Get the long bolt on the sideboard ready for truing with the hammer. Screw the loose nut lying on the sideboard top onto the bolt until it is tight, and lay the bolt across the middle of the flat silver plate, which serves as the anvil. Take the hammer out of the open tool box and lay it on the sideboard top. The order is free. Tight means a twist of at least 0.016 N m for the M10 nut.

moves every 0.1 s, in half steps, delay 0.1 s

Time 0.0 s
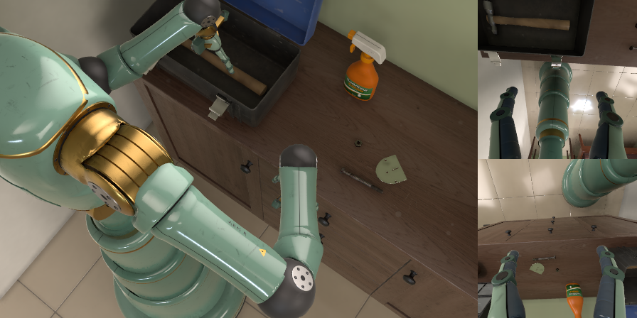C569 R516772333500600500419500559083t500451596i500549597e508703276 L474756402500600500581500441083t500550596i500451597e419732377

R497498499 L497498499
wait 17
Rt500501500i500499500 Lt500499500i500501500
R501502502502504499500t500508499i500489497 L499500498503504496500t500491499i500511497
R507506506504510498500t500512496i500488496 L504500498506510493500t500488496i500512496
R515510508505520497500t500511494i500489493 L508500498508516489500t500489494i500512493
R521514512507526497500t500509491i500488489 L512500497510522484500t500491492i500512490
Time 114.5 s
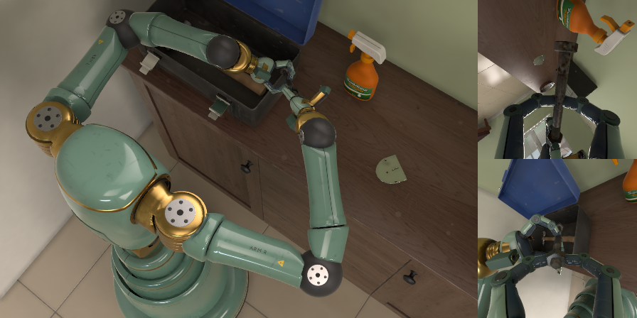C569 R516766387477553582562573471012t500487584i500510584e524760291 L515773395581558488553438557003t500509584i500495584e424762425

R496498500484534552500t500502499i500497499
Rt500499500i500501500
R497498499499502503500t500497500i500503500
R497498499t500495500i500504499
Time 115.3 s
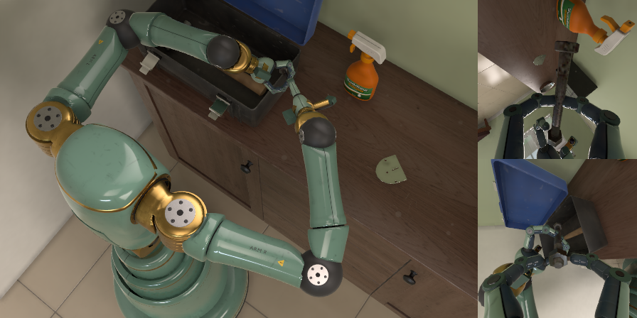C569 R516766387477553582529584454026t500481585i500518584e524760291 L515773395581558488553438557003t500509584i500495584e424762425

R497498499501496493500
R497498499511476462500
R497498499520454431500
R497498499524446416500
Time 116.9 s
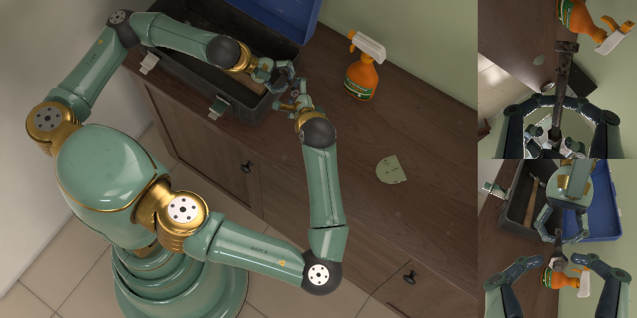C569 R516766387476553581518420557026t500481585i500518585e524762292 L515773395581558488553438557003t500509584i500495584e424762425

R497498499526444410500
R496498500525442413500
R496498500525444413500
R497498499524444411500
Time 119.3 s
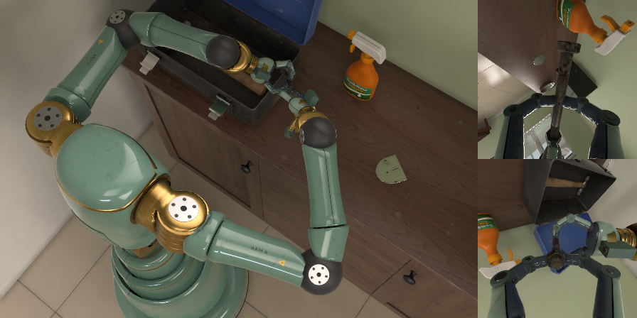C569 R516766387477553582419443514012t500487584i500510584e524763292 L515773395581558488553437557003t500509584i500495584e424762425

R495498498475556587500
R496500497475556587500
R497500499475558587500
R497498499475558587500e502492499
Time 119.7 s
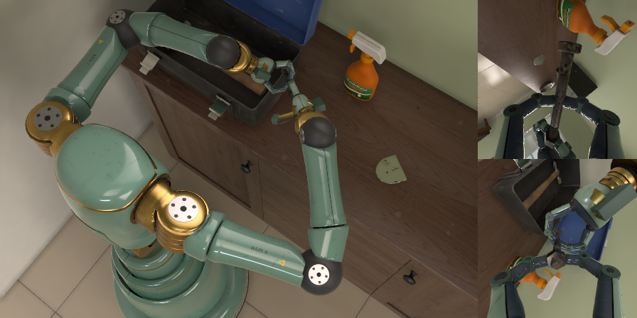C569 R516766387476553581483415550012t500487584i500511584e524762292 L515773395581558488553437557003t500509584i500495584e424762425

R496498500476556586500
R496498500476556586500
R497498499476558589500
R497498499476558589500
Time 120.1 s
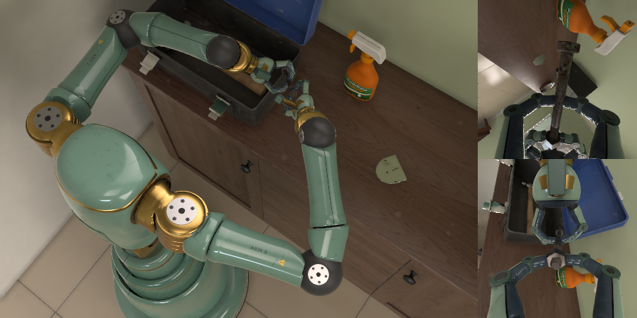C569 R516766387477553582558440555012t500487584i500510584e524761291 L515773395581558488553437557003t500509584i500495584e424762425

R496498500475556587500
R496498500475556587500
R497498499475556587500
R497498499475556587500
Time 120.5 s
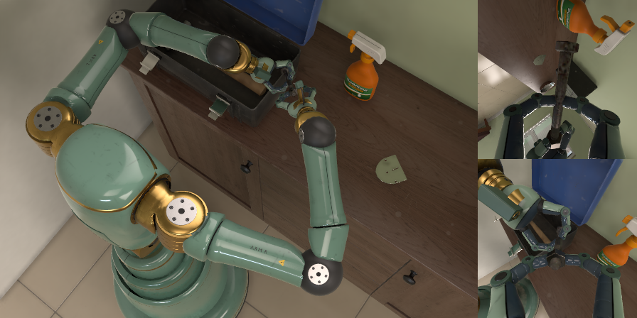C569 R516766387477553582597502526012t500487584i500510584e524761291 L515773395581558488553438557003t500509584i500495584e424762425

R496498500475558587500
R496498500475558587500
R496498500476556589500
R497498499476556589500
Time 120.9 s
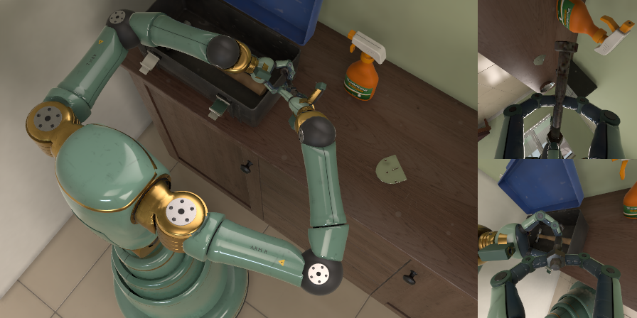C569 R516766387477553581575563480012t500487584i500510584e524761291 L515773395581558488553438557003t500509584i500495584e424762425

R497498499477554582500t500505497i500492497
R497498499485534549500t500502499i500497499
R497498499495512518500t500499500i500501500
Rt500497500i500503500
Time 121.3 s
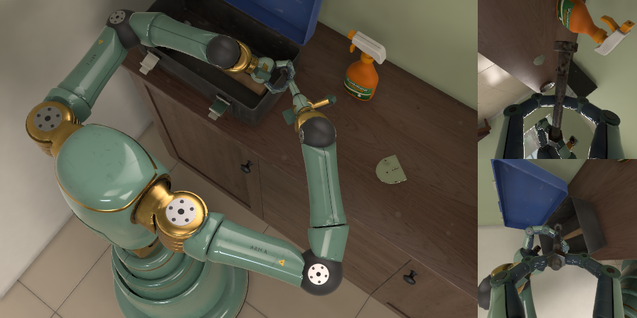C569 R516766387477553582529584454013t500487584i500511585e524761291 L515773395581558488553438557003t500509584i500495584e424762425

R496498500t500495500i500504499
Rt500494500i500507500
Rt500497500i500505500
hold
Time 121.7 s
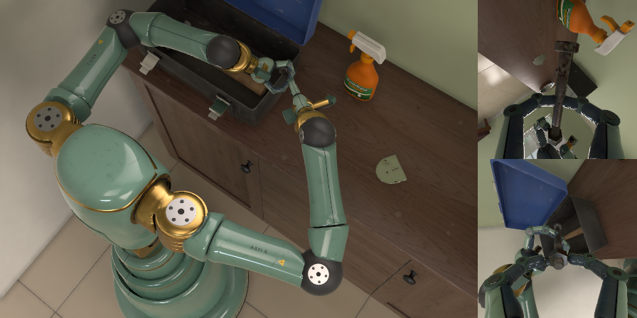C569 R516766387477553582528584454024t500481584i500516584e524761291 L515773395581558488553438557003t500509584i500495584e424762425

hold
R497498499511476462500
R497498499521452426500
R497498499524444414500
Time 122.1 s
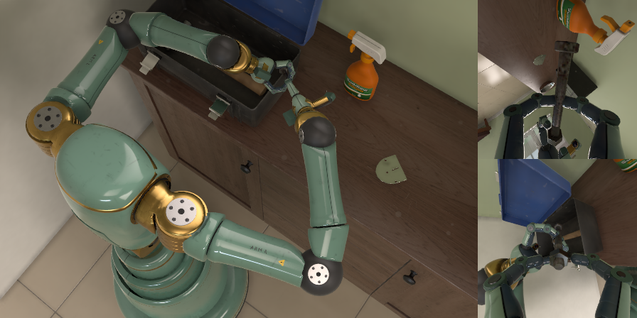C569 R516766387477553582549579463026t500481584i500518584e524761291 L515773395581558488553438557003t500509584i500495584e424762425

R497498499525444413500e502496499
R495498498525444413500
R495498498525444413500
R497500499525444413500
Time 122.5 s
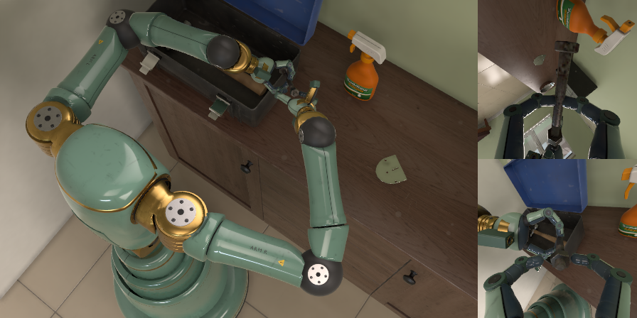C569 R515766387477553582594532506026t500481584i500518584e524760291 L515773395581558488553438557003t500509584i500495584e424762425

R498498501525444413500
R497498499524444411500
R497498499524444411500
R497498499525442413500
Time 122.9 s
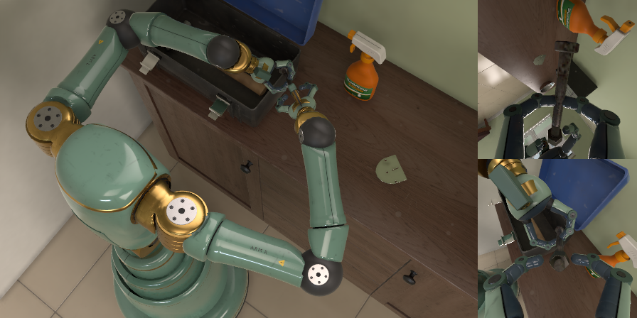C569 R516766387477553582582465545026t500481584i500518584e524761291 L515773395581558488553438557003t500509584i500495584e424762425

R497498499525442413500
R496498500525444413500
R496498500524444411500
R497498499524444411500
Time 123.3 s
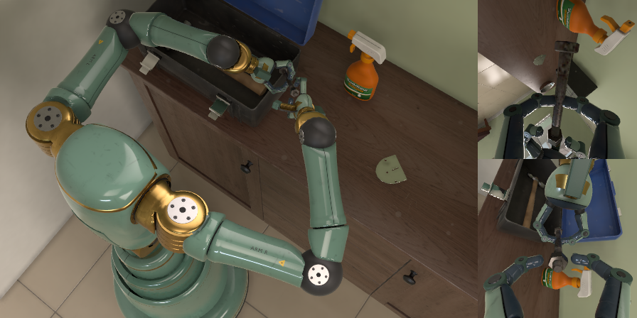C569 R516766387477552582519420557026t500481584i500518584e524762291 L515773395581558488553438557003t500509584i500495584e424762425

R497498499525444413500
R497498499525444413500
R497498499524444411500e502498504
R497498499524444411500
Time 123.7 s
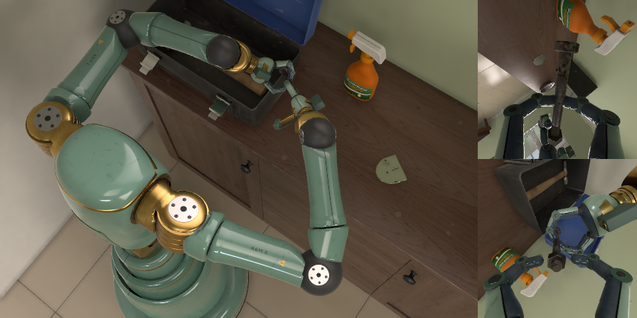C569 R516766387477552582445424533026t500481584i500518584e524763292 L515773395581558488553438557003t500509584i500495584e424762425

R495498498525444413500
R495498498525444413500
R497498499524444411500
R497498499524444411500
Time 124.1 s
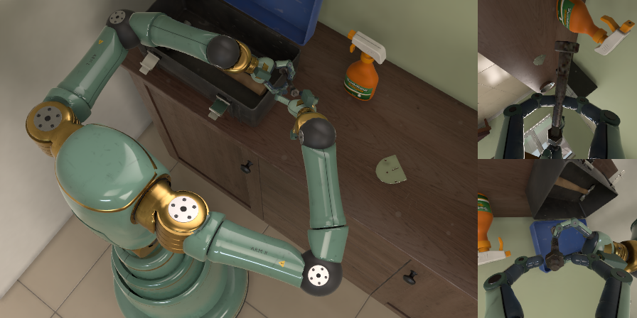C569 R516766387477552582404474489026t500481584i500518584e524762291 L515773395581558488553438557003t500509584i500495584e424762425

R497498499524444411500
R497498499524444411500
R497498499522448419500t500506500i500495500
R497498499514468449500
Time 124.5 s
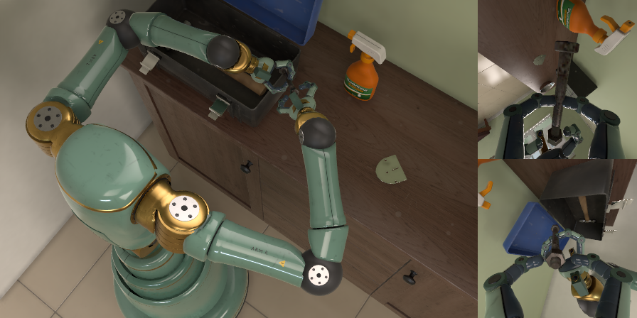C569 R516766387477553582422541452026t500481584i500518584e524763292 L515773395581558488553438557003t500509584i500495584e424762425

Rt500505500
R496498500501498497500i500495500
R496498500498504505500t500502500
R497498499490524536500t500497500i500495501
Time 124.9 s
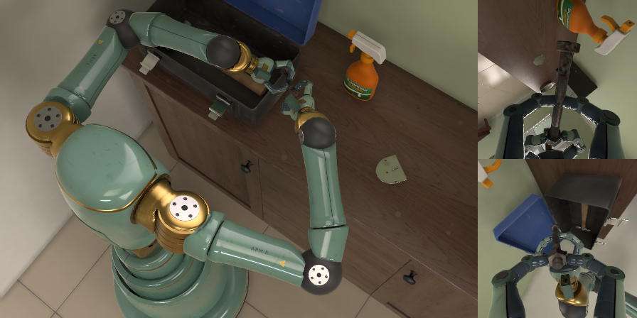C569 R516766387477553582434553447015t500487585i500513585e524764292 L515773395581558488553438557003t500509584i500495584e424762425

R497498499480544569500t500500498i500497498
R496498500476554584500t500504497i500494496e502494504
R496500500476556586500t500508496i500492494
R497498499476556586500
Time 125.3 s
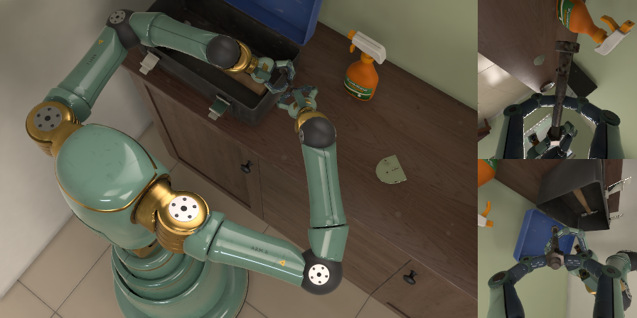C569 R516766387477553582405504470013t500486584i500510584e524763292 L515773395581558488553438557003t500509584i500495584e424762425

R497498499476556589500t500508497i500490495
R497498499475556587500t500507497
R497498499475556587500 L496498500
R496498500475556587500
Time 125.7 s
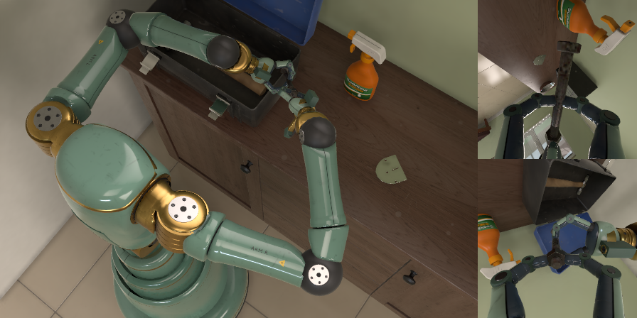C569 R516766387477553582420442515013t500487584i500511584e524762292 L515773395581558488553438557003t500509584i500495584e424762425

R496498500475556587500
R497498499476556586500
R497500499476558586500
R496500497475556587500
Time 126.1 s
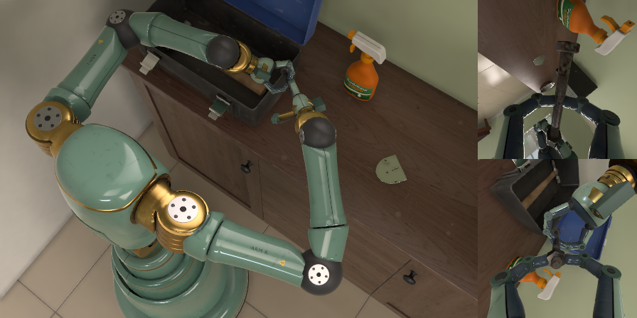C569 R516766387477552582484415550013t500487584i500511584e524762292 L515773395581558488553438557003t500509584i500495584e424762425

R497498499475556587500
R496498500475556587500
R496498500475556587500
R497498499475556587500e502494499
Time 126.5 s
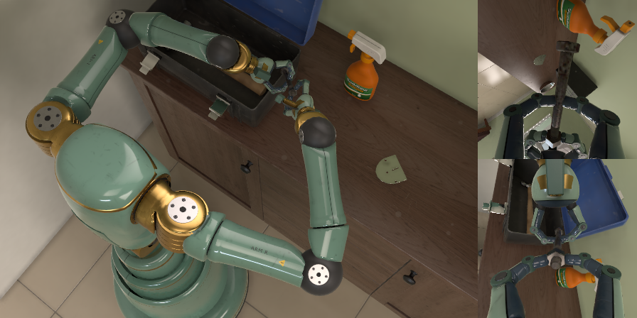C569 R516766387477553582558440555013t500487584i500511584e524762292 L515773395581558488553438557003t500509584i500495584e424762425

R497498499475556587500
R496498500476556586500
R496500500476556586500
R495498498475556587500
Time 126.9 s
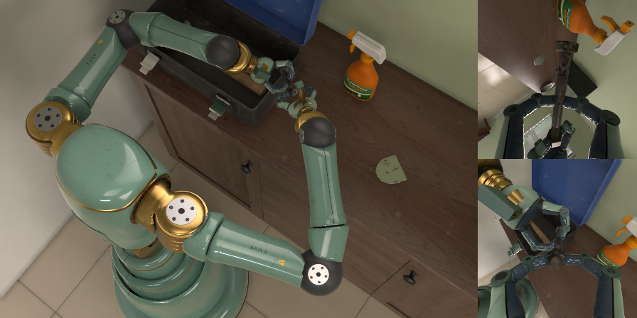C569 R516766387477553582597502526013t500487584i500511584e524761291 L515773395581558488553437557003t500509584i500495584e424762425

R496498500475556587500
R497498499475556587500
R497498499475558587500
R497498499476558586500
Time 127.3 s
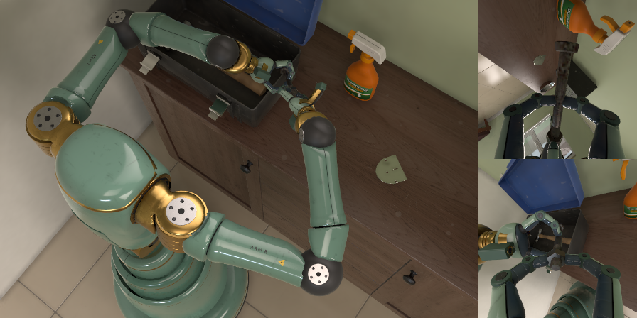C569 R516766387477553581575563481012t500487584i500510584e524761291 L515773395581558488553438557003t500509584i500495584e424762425

R496498500478552581500t500506497i500492496
R497498499486532551500t500502499i500497499
R497498499495512518500t500499500i500501500
Rt500496500i500503500
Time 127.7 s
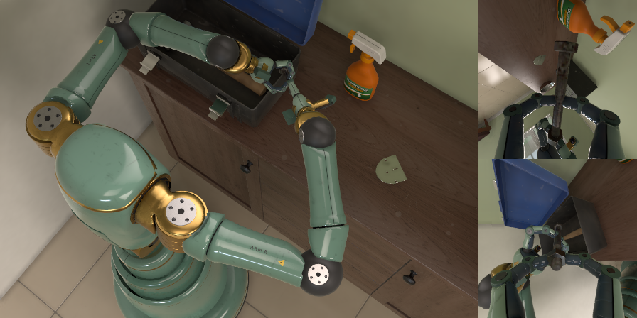C569 R516766387477552582530584455013t500487585i500511585e524761291 L515773395581558488553438557003t500509584i500495584e424762425

R496498500500500500500t500495500i500505500
Rt500494500i500507500
R497498499t500497500i500505500
hold
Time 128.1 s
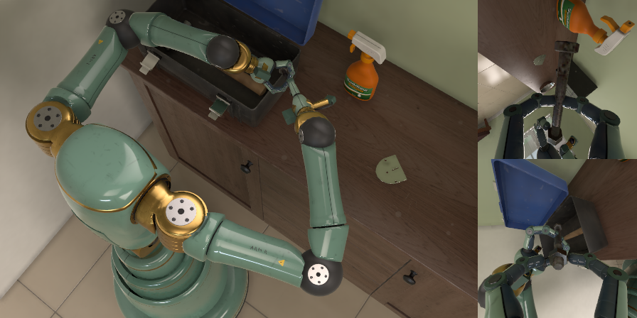C569 R516766387477552582529584454025t500481585i500517585e524761291 L515773395581558488553438557003t500509584i500495584e424762425

hold
R497498499510476464500
R496498500521454426500
R496498500525446413500
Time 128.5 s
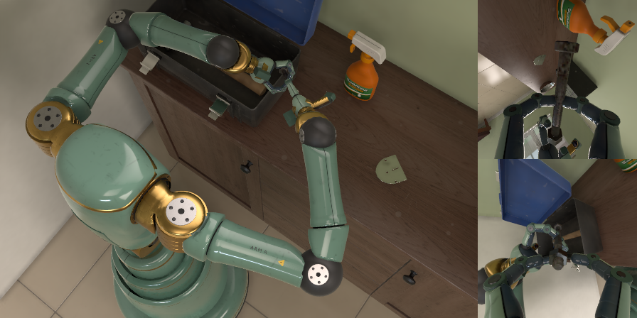C569 R516766387477553582549579463027t500481585i500519585e524761291 L515773395581558488553438557003t500509584i500495584e424762425

R496498500525444413500
R497498499523442412500e504496503
R497498499524444411500
R497498499525444413500
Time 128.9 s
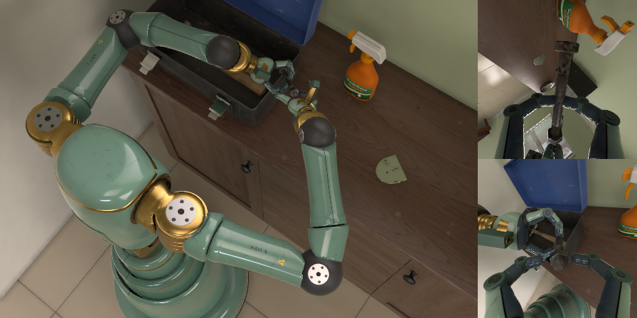C569 R516766387477553582595531507027t500481585i500519585e524761291 L515773395581558488553438557003t500509584i500495584e424762425

R497500499525444413500
R497498499525442413500
R496498500524444411500
R496498500524444411500
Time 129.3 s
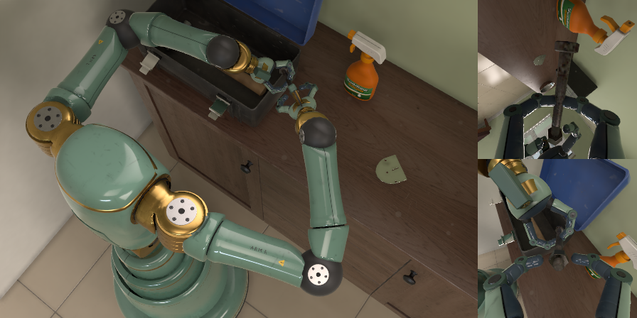C569 R516766387476553582582465546027t500481585i500519585e524761291 L515773395581558488553438557003t500509584i500495584e424762425

R496498500525444413500
R497498499525442413500
R497498499525442413500
R497498499525444413500
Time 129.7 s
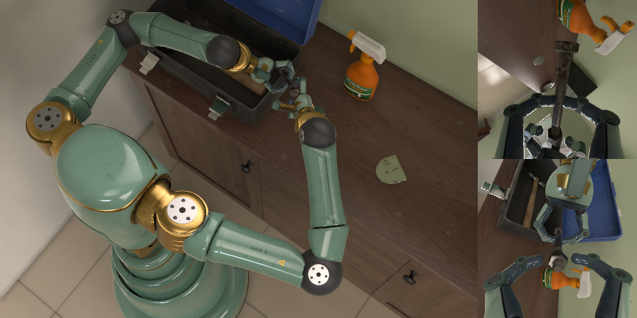C569 R516766387476553582518420557027t500481585i500519585e524762291 L515773395581558488553438557003t500509584i500495584e424762425

R497498499524444411500
R496498500524444411500
R496498500525444413500
R497498499525444413500
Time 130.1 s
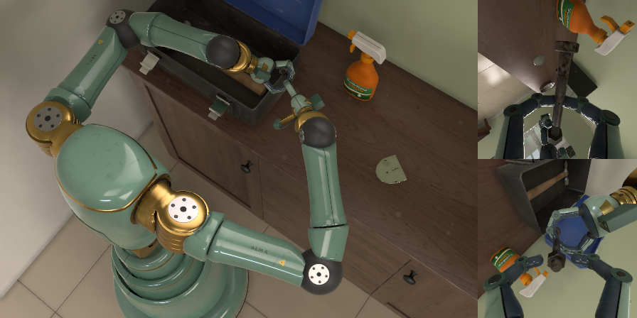C569 R516766387476553582444424533027t500481585i500519585e524763292 L515773395581558488553438557003t500509584i500495584e424762425

R497498499525444413500e502496504
R497498499524444411500
R497498499524444411500
R496498500525442413500
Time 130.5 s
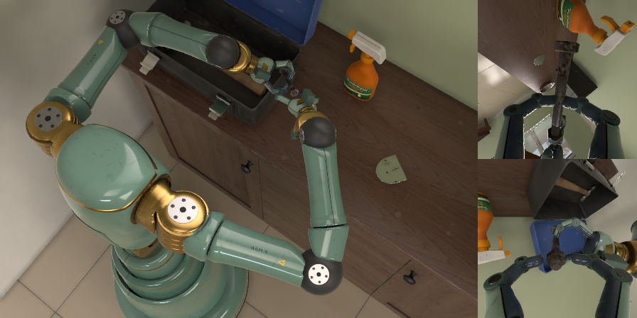C569 R516766387477553582404475488027t500481585i500519585e524762292 L515773395581558488553438557003t500509584i500495584e424762425

R496498500525442413500
R497498499525444413500
R497498499523448418500t500507500i500495500
R497498499516468448500
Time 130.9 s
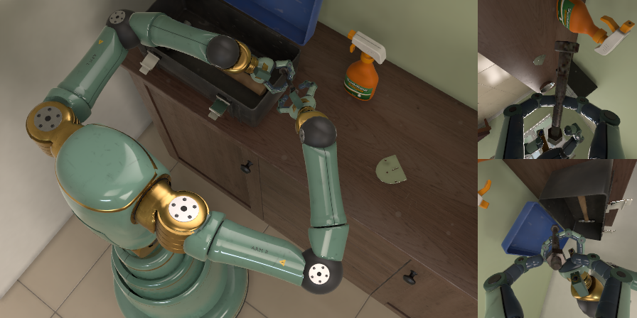C569 R516766387476553581423541451026t500481585i500518585e525763292 L515773395581558488553438557003t500509584i500495584e424762425

Ri500495500
R497498499501498497500i500495500
R497498499498504505500i500495500
R496498500488524536500t500497500i500499500
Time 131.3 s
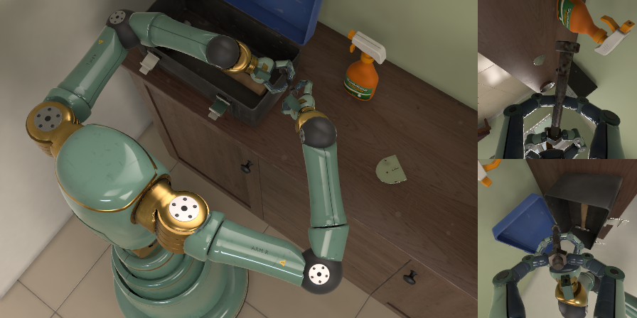C569 R516766387476553582435553446015t500487585i500513585e525763292 L515773395581558488553438557003t500509584i500495584e424762425

R496498500480544569500t500500498i500496497
R496500500476554584500t500504496i500493495
R497500499475556587500t500507496i500491495
R497498499475556587500t500506497
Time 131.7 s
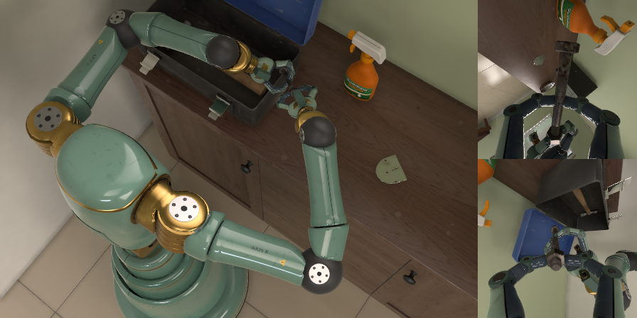C569 R516766387476553581405504469013t500486583i500511583e525763292 L515773395581558488553438557003t500509584i500495584e424762425

R497498499475558587500t500507497i500491496
R497498499475558587500
R496498497475556587500i500490495
R497498499475556587500e501492497
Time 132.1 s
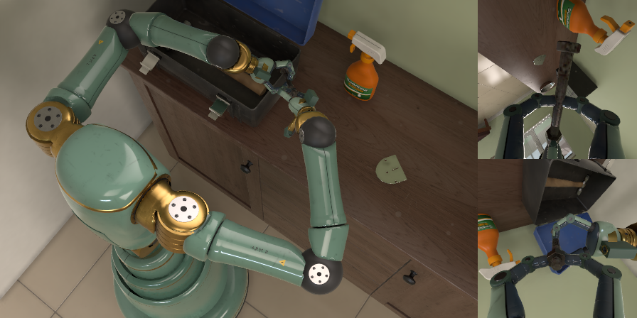C569 R516766387476553582420442514013t500487584i500511584e525763292 L515773395581558488553437557003t500509584i500495584e424762425

R497498499475556587500
R496498500475556587500
R496498500475556587500
R497498499475556587500
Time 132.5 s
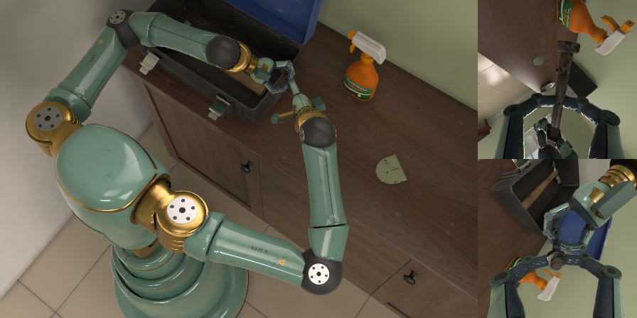C569 R516766387476552582484415550013t500487584i500511584e524762292 L515773395581558488553437557003t500509584i500495584e424762425

R496498497475556587500
R496498497475556587500
R496498500475556587500
R496498500475556587500
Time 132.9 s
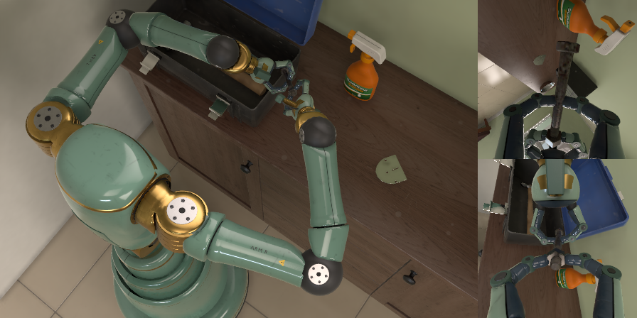C569 R516766387476552582558440555013t500487584i500511584e524762292 L515773395581558488553437557003t500509584i500495584e424762425

R497498499475556587500
R497498499475556587500
R496498500475556587500
R495498498475556587500
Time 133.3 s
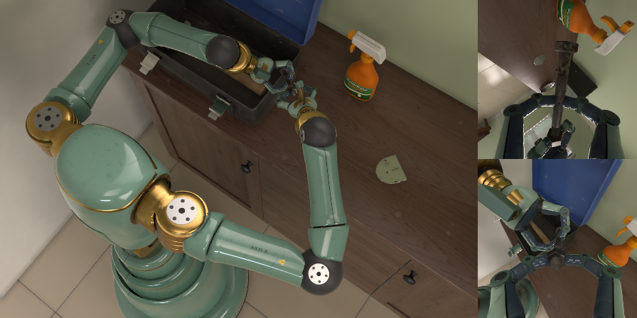C569 R516766387476552582596503526013t500487584i500511584e524761292 L515773395581558488553437557003t500509584i500495584e424762425

R495498498475556587500
R497498499475556587500
R497498499475556587500
R497498499475556587500
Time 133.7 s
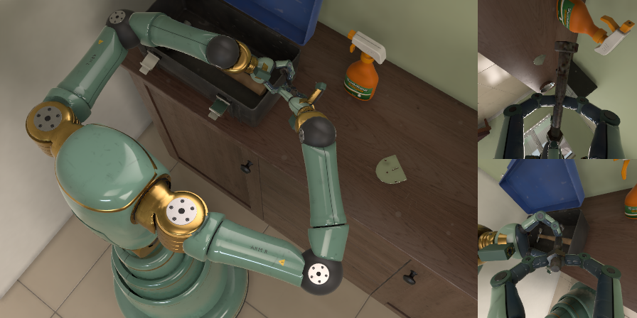C569 R516766387476553582575563481012t500487584i500511584e524761292 L515773395581558488553438557003t500509584i500495584e424762425

R497498499477552582500t500506497i500492496
R497498499484534552500t500502499i500497499e503490501
Rt500499500i500501500
R495498498499502503500t500496500i500503500
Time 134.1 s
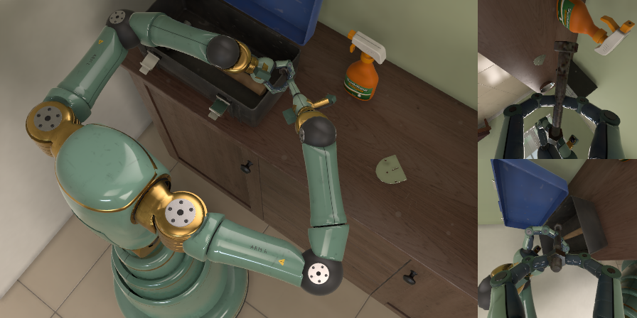C569 R516766388476553582529584454013t500487584i500511584e524760291 L515773395581558488553438557003t500509584i500495584e424762425

Rt500495500i500505500
R497498499t500494500i500507500
Rt500497500i500505500
hold
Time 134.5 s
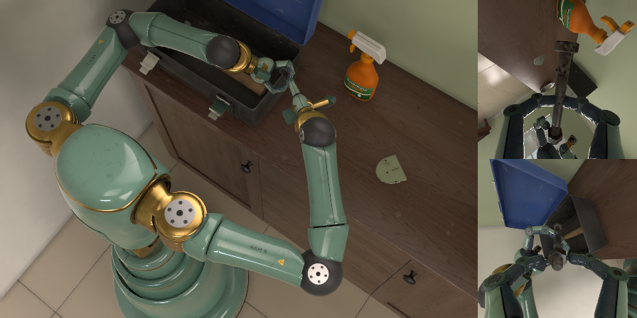C569 R516766387476553582529584454025t500481584i500517585e524760291 L515773395581558488553438557003t500509584i500495584e424762425

hold
R496498500512476464500
R497498499521452426500
R497498499525444413500
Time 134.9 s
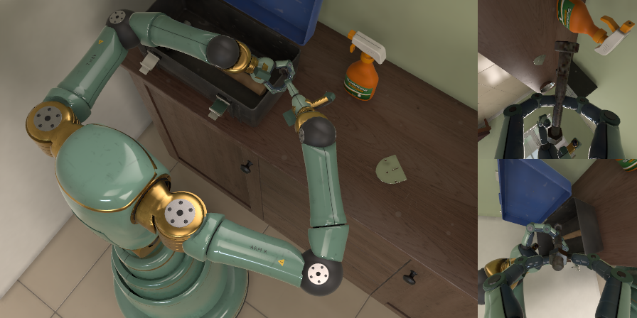C569 R515766387476552582549579464027t500481584i500519584e524760291 L515773395581558488553438557003t500509584i500495584e424762425

R496498500525444413500
R496498500525444413500
R497498499527444412500
R497498499527444412500
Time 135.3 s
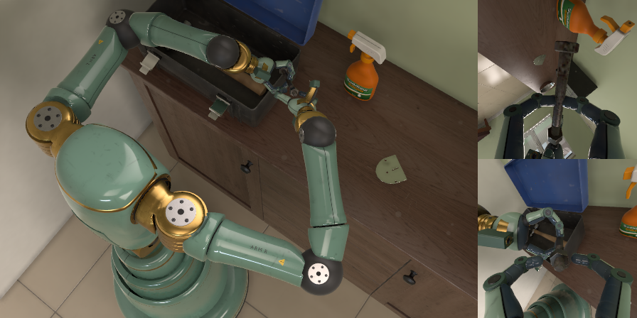C569 R515766387476553582594532507027t500481584i500519584e524761291 L515773395581558488553438557003t500509584i500495584e424762425

R497498499524444411500
R496498500524444411500
R496498500527442412500
R497500499525442413500
